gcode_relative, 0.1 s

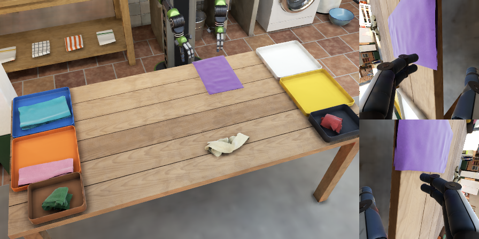R 525 -137 57, 73 26 -62, 58 22 78, 90, tips 0 -97 132, 12 10 146, -12 9 146. L 506 79 63, 74 -25 -62, -59 19 -78, 90, tips 0 97 133, 12 -10 147, -12 -10 147. Base. Camera 2173 -738 1393, -64 21 -74, 31 95 0

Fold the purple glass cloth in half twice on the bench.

T1 G91 G1 X-0.8 Y7.4 Z-3.7 A0.1 B0.1 C-0.1 S89.6
T2 G91 G1 X3.6 Y2.2 Z-4.8 A0.2 B0.1 C-0.2 S89.2
